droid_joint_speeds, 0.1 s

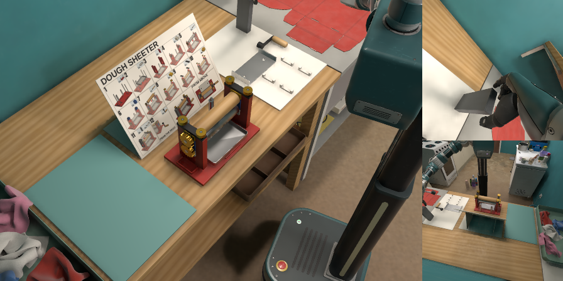R joints 32 54 -25 72 33 -60 17, 600 -523 164, -7 -25 -97, 96 -28 0, 54, tips 15 0 124, 14 94 126, 7 43 74, -10 40 66, -22 39 60. Torso joints 844. Base. Camera 90 884 1220, 25 -55 -80, -91 -42 0

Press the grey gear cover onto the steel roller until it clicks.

[0.00, 0.00, 0.00, 0.00, 0.00, 0.00, 0.00, 0.44, 0.000, 0.000, 0.000, 0.000, 0.000, 0.000, 0.000, 0.000, 0.000, 0.000, 0.000, 0.000, 0.000, 0.000, 0.000, 0.000, 0.000, 0.000, 0.00]
